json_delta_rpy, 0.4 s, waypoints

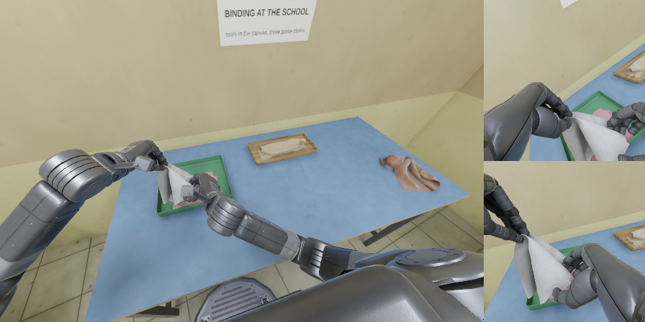R 415 62 206, 38 67 -64, 90 -42 9, 35, tips 15 21 124, 21 71 125, 4 71 125, -13 72 122, -28 71 109. L 463 120 298, 25 -25 -94, -93 19 -30, 1, tips 13 -39 124, 21 -52 126, 4 -57 124, -12 -59 121, -27 -49 109. Base. Camera 69 -21 673, 66 -19 -72, -27 -96 0

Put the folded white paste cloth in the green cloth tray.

{"right": {"position": {"x": -0.1, "y": -0.8, "z": 0.7}, "grip": 0.22, "thumb": {"thumb_x": 0.1, "thumb_y": 6.4, "thumb_z": 0.0}, "index": {"index_x": 0.0, "index_y": -8.1, "index_z": 0.0}, "middle": {"middle_x": 0.0, "middle_y": -8.1, "middle_z": 0.0}, "ring": {"ring_x": 0.0, "ring_y": -8.2, "ring_z": 0.0}, "little": {"little_x": -0.1, "little_y": -7.9, "little_z": 0.0}}, "left": {"position": {"x": 0.6, "y": -0.5, "z": -0.2}, "rotation": {"roll": -0.3, "pitch": 0.2, "yaw": -0.4}, "grip": 0.00, "thumb": {"thumb_x": 4.6, "thumb_y": -17.2, "thumb_z": -6.1}, "index": {"index_x": -0.4, "index_y": 14.2, "index_z": -5.9}, "middle": {"middle_x": 0.2, "middle_y": 0.7, "middle_z": -0.7}, "ring": {"ring_x": 0.0, "ring_y": -1.3, "ring_z": 0.0}, "little": {"little_x": 0.1, "little_y": 0.0, "little_z": 0.0}}, "base": {"forward": 0.1, "left": 0.1, "turn_left": 0.0}}
